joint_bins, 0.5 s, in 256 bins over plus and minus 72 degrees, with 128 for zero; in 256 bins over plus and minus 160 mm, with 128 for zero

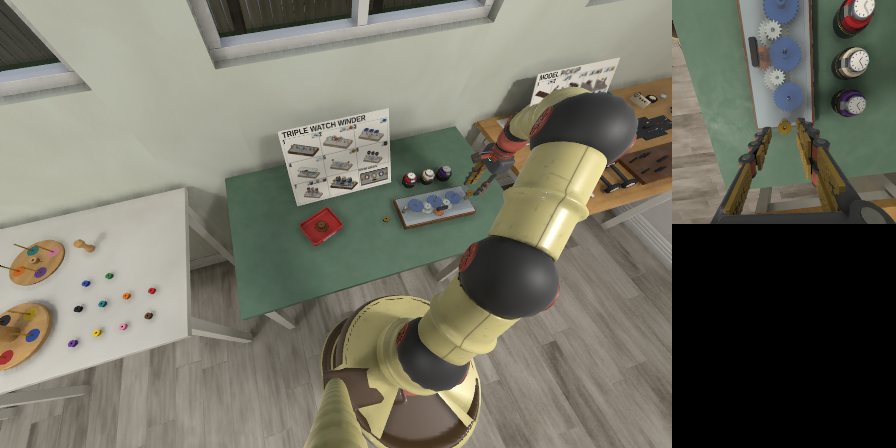R joints 37 29 28 74 0 49 48, 565 -396 115, 0 0 -100, 99 10 0, 41. Torso joints 254. Base. Camera 42 180 887, 47 -4 -88, -9 -100 0

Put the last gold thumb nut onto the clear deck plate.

125 122 130 135 128 125 96 78 128 128 128 128
